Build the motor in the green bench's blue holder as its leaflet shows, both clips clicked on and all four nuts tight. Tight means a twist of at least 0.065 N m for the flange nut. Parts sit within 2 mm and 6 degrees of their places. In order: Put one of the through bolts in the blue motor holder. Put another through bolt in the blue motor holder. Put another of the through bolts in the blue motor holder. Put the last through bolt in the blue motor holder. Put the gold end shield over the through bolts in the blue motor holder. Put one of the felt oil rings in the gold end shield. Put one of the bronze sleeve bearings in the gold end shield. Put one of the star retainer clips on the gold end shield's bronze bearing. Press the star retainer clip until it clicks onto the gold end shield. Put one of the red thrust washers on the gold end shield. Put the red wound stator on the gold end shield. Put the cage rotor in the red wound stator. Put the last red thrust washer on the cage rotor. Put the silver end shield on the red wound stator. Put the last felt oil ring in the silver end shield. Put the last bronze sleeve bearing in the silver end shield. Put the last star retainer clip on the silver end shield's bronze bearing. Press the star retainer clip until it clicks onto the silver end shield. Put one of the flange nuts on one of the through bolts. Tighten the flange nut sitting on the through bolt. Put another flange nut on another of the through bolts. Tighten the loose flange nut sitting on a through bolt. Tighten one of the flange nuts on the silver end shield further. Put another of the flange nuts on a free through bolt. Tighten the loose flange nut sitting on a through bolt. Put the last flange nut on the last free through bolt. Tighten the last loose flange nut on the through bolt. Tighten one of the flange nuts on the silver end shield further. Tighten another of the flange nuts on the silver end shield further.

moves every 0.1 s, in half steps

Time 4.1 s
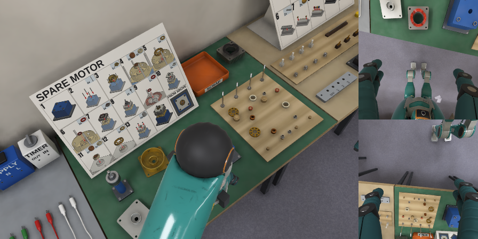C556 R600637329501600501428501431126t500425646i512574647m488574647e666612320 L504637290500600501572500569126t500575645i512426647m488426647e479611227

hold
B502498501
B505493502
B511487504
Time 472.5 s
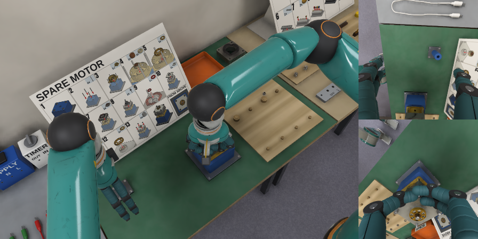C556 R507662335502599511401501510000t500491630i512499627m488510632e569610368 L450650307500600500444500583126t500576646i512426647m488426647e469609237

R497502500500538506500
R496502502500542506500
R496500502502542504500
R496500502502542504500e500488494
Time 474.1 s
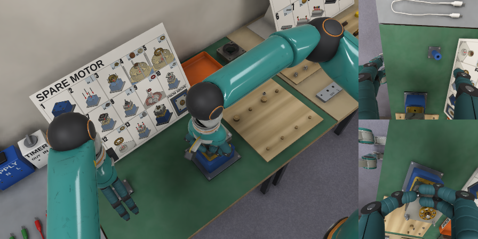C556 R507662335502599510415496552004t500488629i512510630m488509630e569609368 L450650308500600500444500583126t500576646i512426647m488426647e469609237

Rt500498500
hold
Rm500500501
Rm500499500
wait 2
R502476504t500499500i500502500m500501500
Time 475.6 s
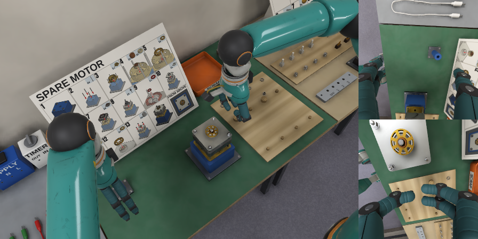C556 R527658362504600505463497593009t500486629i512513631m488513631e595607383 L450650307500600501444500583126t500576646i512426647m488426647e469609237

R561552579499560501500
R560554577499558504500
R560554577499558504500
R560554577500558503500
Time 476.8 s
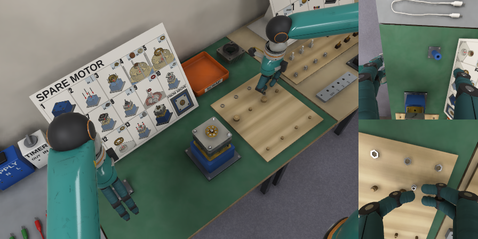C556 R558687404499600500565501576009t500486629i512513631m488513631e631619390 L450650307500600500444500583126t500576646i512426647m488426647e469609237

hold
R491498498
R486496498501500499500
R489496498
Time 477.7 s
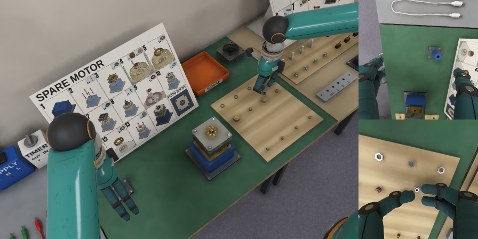C556 R556687403500600500565500576009t500486629i512513631m488513631e629619390 L450650307500600500444500583126t500576646i512426647m488426647e469609237

R498524496499498499500
R499522499
R499518499
R500516500
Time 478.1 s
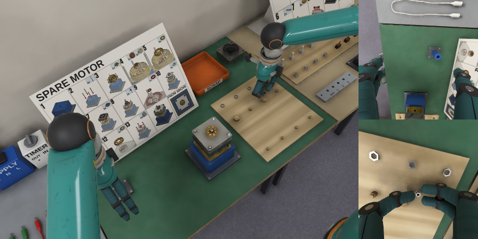C556 R556691403501600500564500576009t500486629i512513631m488513631e628621391 L450650308500600500444500583126t500576646i512426647m488426647e469609237

hold
hold
R500500500t500504500i500496500m500495500
Rt500505500i500495500
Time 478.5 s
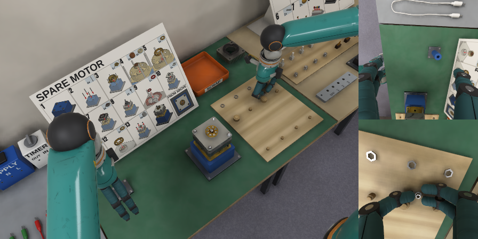C556 R556693403501600500564500577008t500487629i512512631m488512631e628621391 L450650307500600500444500583126t500576646i512426647m488426647e469609237

Rt500505500i500495500m500495500
Rt500504500i500495500m500495500
R500498500t500499500i500499500m500499499
R500492500t500501498i500499499m500497498
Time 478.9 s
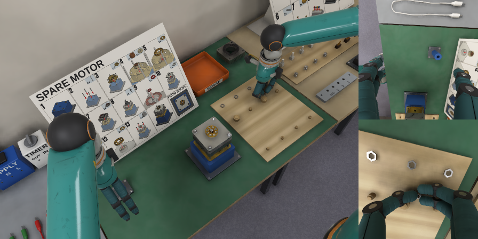C556 R556692403501600500564500576001t500490630i512507631m488509632e628621391 L450650307500600500444500583126t500576646i512426647m488426647e469609237

R500482500m500497497
R500472500t500504498i500499499m500497498
R500468500
R500478500
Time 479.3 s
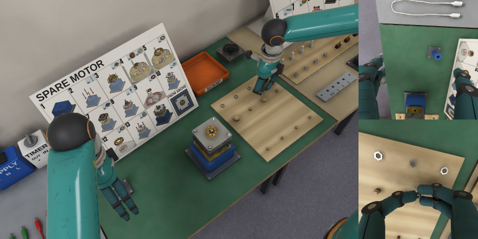C556 R556687402501600500564500577001t500490630i512506630m488509631e629619391 L450650307500600500444500583126t500576646i512426647m488426647e469609237

Rt500503498m500496498
hold
hold
R488490489500462500500e493492499
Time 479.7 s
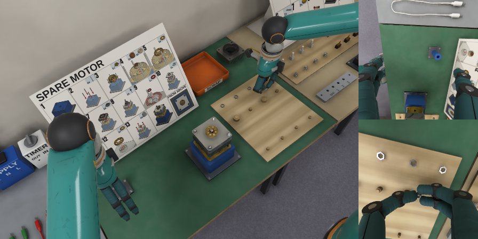C556 R556686402501600500564500577000t500490629i512506630m488509631e629619390 L450650307500600500444500583126t500576646i512426647m488426647e469609237

R478480480499422501500e484490499
R474478475500406500500e482492500
R474478475500406500500
R473478476500406500500
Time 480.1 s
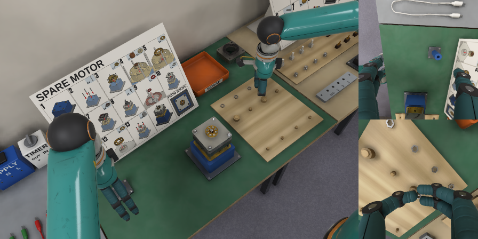C556 R551682397500600500506500600000t500490629i512506630m488509631e625618390 L450651307500600500444500583126t500576646i512426647m488426647e469609237

R473476476500406500500
R473478476500406500500
R474478475499404499500e474494499
R474478475499404499500e476490497
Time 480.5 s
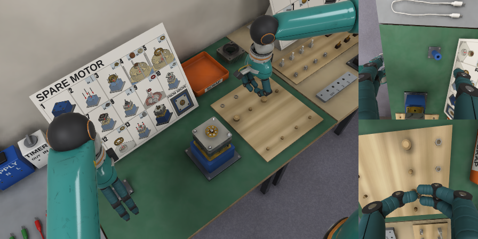C556 R545677392500600500439500580000t500490629i512506630m488509631e619617390 L450650307500600500444500583126t500576646i512426647m488426647e469609237

R473476476500406500500e477496498
R473478476499406501500e474498499
R475478477500406500500e473496497
R474478475500406500500e473498497
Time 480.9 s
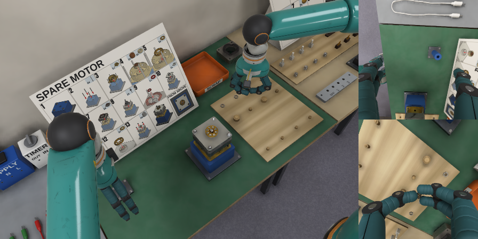C556 R540672387500600500402500521000t500490629i512506630m488509631e614616390 L450650308500600500444500583126t500576646i512426647m488426647e469609237

R474478475500406500500e471496496
R474478475500404500500e474496496
R473476476500404500500e471500496
R473476476500406500500e470498495
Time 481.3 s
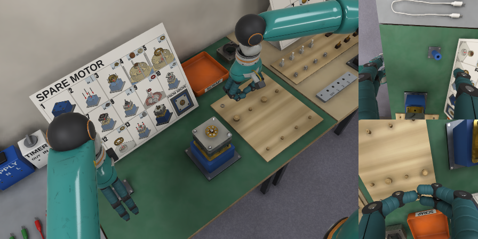C556 R534666381500600500413500452000t500490629i512506630m488509631e608616389 L450650307500600500444500583126t500576646i512426647m488426647e469609237

R474478475500406500500e468496493
R474478475500404500500e471498493
R474478475500404500500e470496492
R473478476500406500500
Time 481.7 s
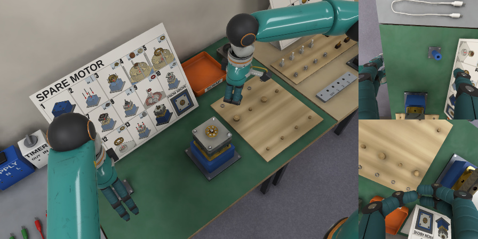C556 R529662376500600500466500406000t500490629i512506630m488509631e601615387 L450651307500600500444500583126t500576646i512426647m488426647e469609237

R473476476500406500500
R474480475500406500500
R474480475500406500500e470496489
R473484473500404500500e468496488
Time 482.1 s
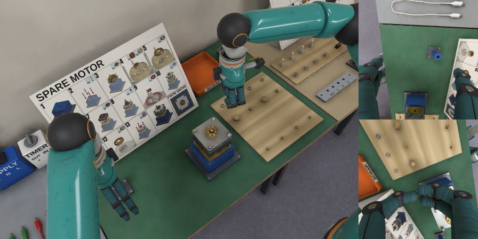C556 R523657370500600500535500406000t500490629i512506630m488509631e594615385 L450650307500600500444500583126t500576646i512426647m488426647e469609237

R471486472500404500500e467498486
R471490472500406500500e467502486
R471490472500406500500e465502485
R470492471500404500500e468504485
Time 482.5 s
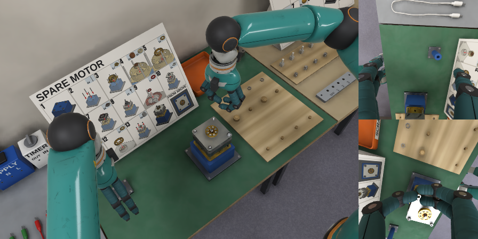C556 R517654364500600500588500452000t500490629i512506630m488509631e586615382 L450650307500600500444500583126t500576646i512426647m488426647e469609237

R471498472500408500500e468506485
R478510480500432500500
R487522488500458500500
R494518495499478501500t500502499m500495497
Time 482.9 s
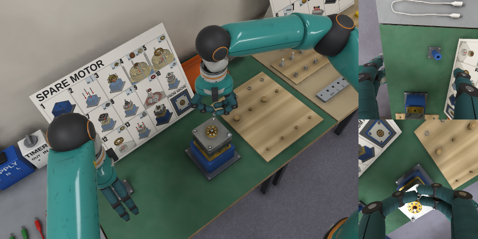C556 R512656360501600500600499502000t500490629i512506630m488509631e581617380 L450650307500600500444500583126t500576646i512426647m488426647e469609237

hold
R500500500
hold
hold
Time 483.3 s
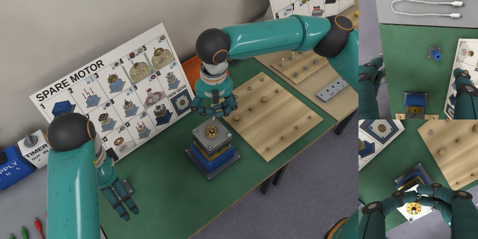C556 R512657359500600499600500505000t500490630i512506630m488509631e581618380 L450650307500600500444500583126t500576646i512426647m488426647e469609237

R500506503501502501500
R499512504503504500500
R500514503
R500512500
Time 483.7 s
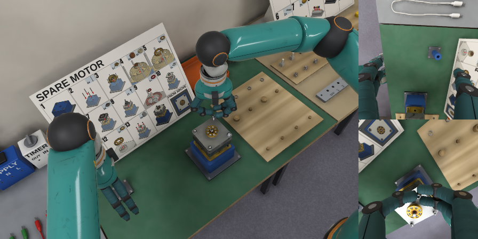C556 R512659360500600501600500504000t500490630i512506630m488509631e581619380 L450650307500600500444500583126t500576646i512426647m488426647e469609237

R501510501
R501510501
hold
R500502500
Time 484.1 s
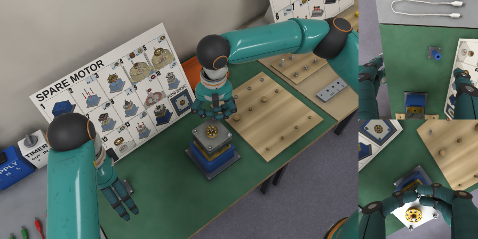C556 R512661360500600501600500504001t500490630i512506630m488509631e581620380 L450650307500600500444500583126t500576646i512426647m488426647e469609237

hold
hold
R503500500500540500500t500504498i500498499m500494497
R504500498499582501500t500505497m500493497e509492502
R504500498499598501500i500498499
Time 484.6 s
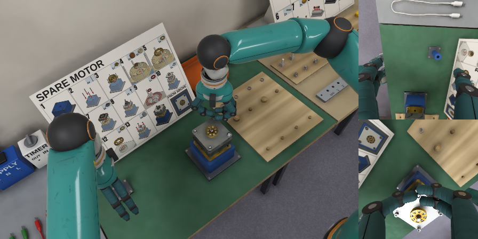C556 R512661360500600500597500474000t500490630i512505629m488509631e582619381 L450651307500600500444500583126t500576646i512426647m488426647e469609237

R504500498500598500500
R505500497500598500500e506486500
R504500496497586500500t500504498m500495497
R500500500487518502500t500501499m500498499
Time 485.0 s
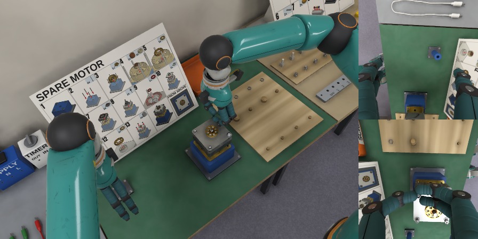C556 R513661359500600500557500418000t500490630i512504629m488509632e583617381 L450650307500600501444500583126t500576646i512426647m488426647e469609237

R497502506481444507500t500499500i500501500m500501500
R497502506486408509500t500497500i500503500m500502500
R495500503496402507500t500496500i500504500m500504500e497514500
R494500500502400510500i500505501
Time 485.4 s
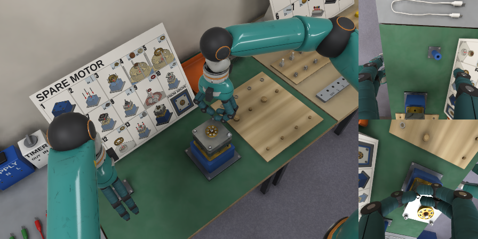C556 R513661360498599490592498460003t500488630i512506629m488511632e584621382 L450650308500600500444500583126t500576646i512426647m488426647e469609237

R494500500502408510500t500499500i500505501m500502499
R497500500500442506500i500504501
R499500501i500503501
hold
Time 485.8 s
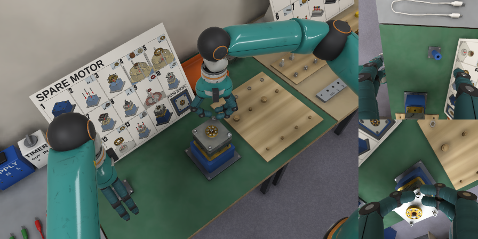C556 R512661360498599489600502504008t500487630i512511630m488512631e583623382 L450650308500600500444500583126t500576646i512426647m488426647e469609237

hold
hold
Rt500505500i500496501m500496500
Rt500506500m500495500
Ri500495500m500495500
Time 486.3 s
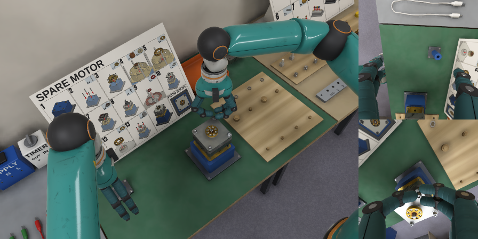C556 R512661360498599489600502503001t500491630i512509631m488510631e583623382 L450650307500600500444500583126t500576646i512426647m488426647e469609237

Rt500504500i500495500m500495500
Rt500501498i500499499m500498498
Rt500503496i500499498m500496497
Rt500505495i500498498m500495496
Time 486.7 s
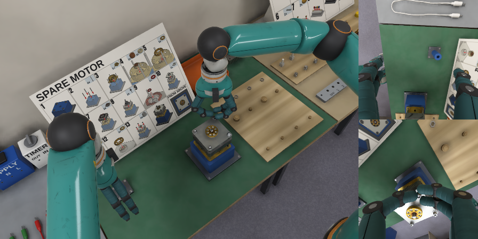C556 R512661360498599489600502503000t500490630i512506629m488510631e583623382 L450650307500600500444500583126t500576646i512426647m488426647e469609237

R500500500501500501500t500505496
R501500499501506499500e503492500
R501500499498540496500m500494497e501490501
R504500498498578493500
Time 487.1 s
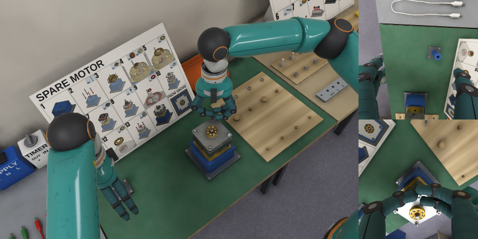C556 R512661360498599490599500483000t500491630i512504629m488510631e583622382 L450650308500600500444500583126t500576646i512426647m488426647e469609237

R507500498500596492500t500505497
R505500497498598490500e508484500
R504500496498598490500
R503500497498584490500t500504498m500495498
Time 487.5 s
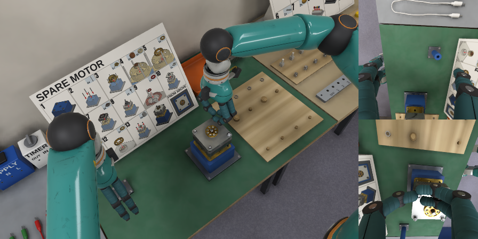C556 R513661359498600490562494422000t500491630i512504629m488510631e585619382 L450650308500600500444500583126t500576646i512426647m488426647e469609237

R500500500499516499500t500501499m500498499
R499500501500444506500t500499500i500501500m500501500
R497500503502410510500t500497500i500503500m500502500e493506499
R495500503502402510500t500496500i500504500m500504500
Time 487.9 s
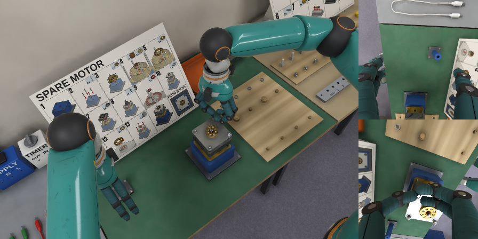C556 R512661360498599490588497452002t500489630i512506629m488511631e584620382 L450650308500600500444500583126t500576646i512426647m488426647e469609237

R495500503502400510500i500505501m500502500
R496500502503408508500t500505500i500498502m500494499
R497500500503444505500m500494499
R499500499500480503500m500494499
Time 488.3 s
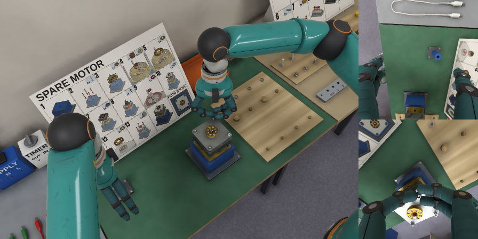C556 R512661360498600490600502503000t500491630i512506631m488510632e583623382 L450650307500600500444500583126t500576646i512426647m488426647e469609237

Rt500501499i500501500m500498499
Rt500502497i500500499m500497498
Rt500504496i500498498m500495497
R500500500500506500500t500505496m500495497e500492500
R503500500498540496500t500506496e504490501
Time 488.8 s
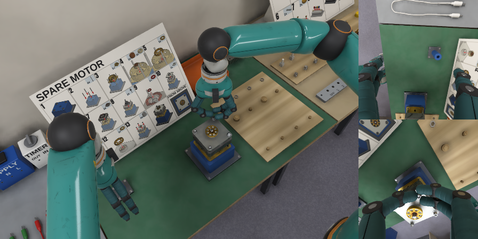C556 R512661360498599490600502502000t500490630i512504629m488509631e583622382 L450651308500600500444500583126t500576646i512426647m488426647e469609237

R506500500500578492500i500498499
R506500500498594490500m500494497
R504500498498598490500e508486500
R504500496498598490500
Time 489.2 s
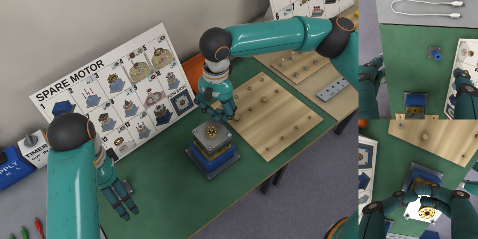C556 R513661360498599490581496441000t500491629i512503629m488510631e584620382 L450650307500600500444500583126t500576646i512426647m488426647e469609237

R504500496500584492500t500504498m500495498
R501500499500518497500t500501499m500498499
R497500503500444506500t500499500i500501500m500501500
R496500504502408510500t500497500i500503500m500502500e496506499
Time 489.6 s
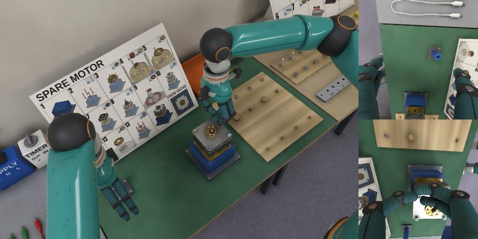C556 R513661360498599490571494430000t500491629i512503628m488510632e584620382 L450651307500600500444500583126t500576646i512426647m488426647e469609237

R496500502502402510500t500496500i500504500m500504500
R496498502502402510500i500507501m500502499
R496500502502408510500t500505500i500499502m500494499
R496502502500442506500m500494499
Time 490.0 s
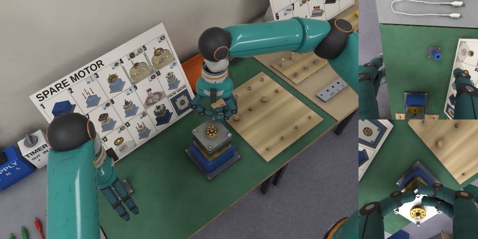C556 R512661360498599490600502494004t500488629i512508629m488511631e583622382 L450650307500600500444500583126t500576646i512426647m488426647e469609237

Rm500494500
R500500500t500501499i500501500m500498499
Rt500502497i500500499m500497497
Rt500504496i500499498m500495496
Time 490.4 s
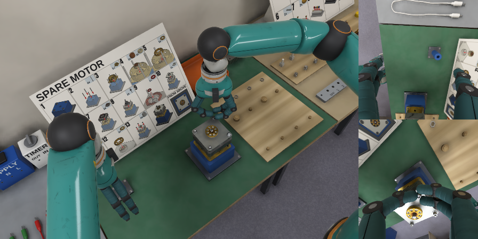C556 R512661360498599490600502503000t500490630i512505630m488510631e583623382 L450650307500600500444500583126t500576646i512426647m488426647e469609237

R500500500500506500500t500505496i500498498e504492501
R503500500500540497500i500498499m500494497e504490501
R506498500500578492500t500505497
R504498498498594490500
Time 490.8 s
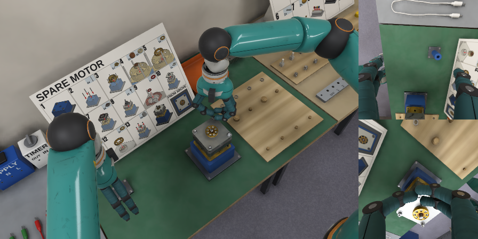C556 R512661360498599490594498465000t500491630i512503629m488510631e584622382 L450650307500600500444500583126t500576646i512426647m488426647e469609237

R504500498498598490500i500499500e508486500
R505498497498598490500
R504498496500584492500t500504498m500495498
R500500500499518499500t500501499m500498499
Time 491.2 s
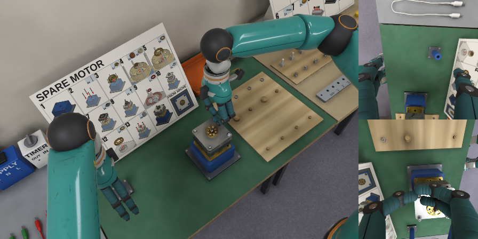C556 R513661359498600491556493418000t500491630i512503629m488510632e585619382 L450650307500600500444500583126t500576646i512426647m488426647e469609237

R497500503500444506500t500499500i500501500m500501500e497504500
R496500504502408510500t500497500i500503500m500502500
R496500502502402510500t500496500i500505500m500504500
R496504502503402508500i500507501m500502500e492512500
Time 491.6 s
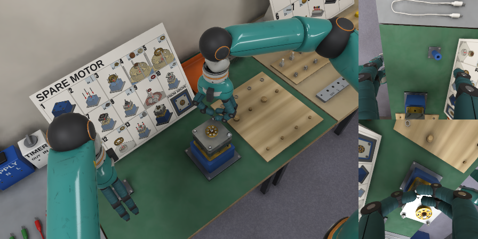C556 R512661360498599490595499469004t500488630i512506629m488512632e584621382 L450651307500600500444500583126t500576646i512426647m488426647e469609237

R494500500503408508500i500506501m500501499
R497500500500442506500i500505502
hold
hold
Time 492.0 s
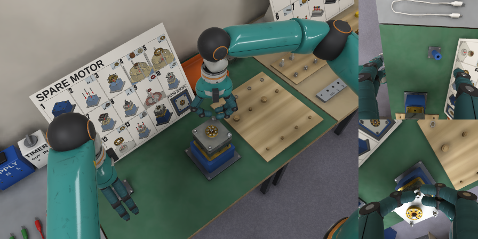C556 R512661360498599490600502503008t500487630i512512630m488513631e583623382 L450650308500600500444500583126t500576646i512426647m488426647e469609237

hold
R500500500501496501500
R500500500501494501500t500505500i500496500m500496500
R500500500500496500500i500495500m500495500
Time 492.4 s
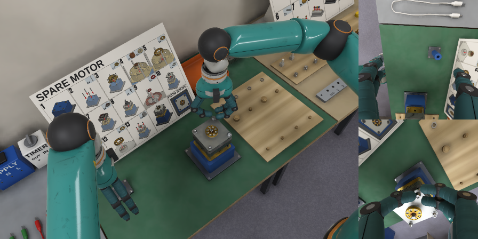C556 R512661360498599490600503506004t500489630i512510631m488511631e583623382 L450650307500600500444500583126t500576646i512426647m488426647e469609237

Rt500505500i500495500m500495500
Rt500502500i500495500m500495500
R500500500t500501498i500500499m500498498
Rt500503497i500499498m500497497
Rt500505496i500499498m500496496
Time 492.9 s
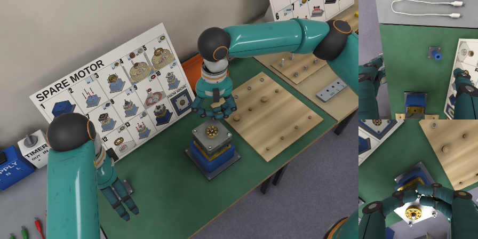C556 R512661360498599490600503506001t500490630i512506630m488509631e583623382 L450650307500600500444500583126t500576646i512426647m488426647e469609237

hold
R500498500500508500500i500498499m500495497
R503498500498542496500e504490501
R504498498498578493500m500494497
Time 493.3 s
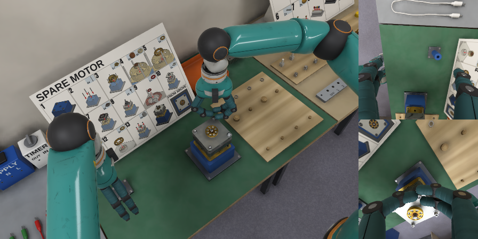C556 R512661360498599490600501493000t500491629i512505628m488510631e583622382 L450650308500600500444500583126t500576646i512426647m488426647e469609237

R504498498498596490500t500505497
R505500497498600490500e506488500
R505500497498602490500
R504498496498588490500t500504498m500495498
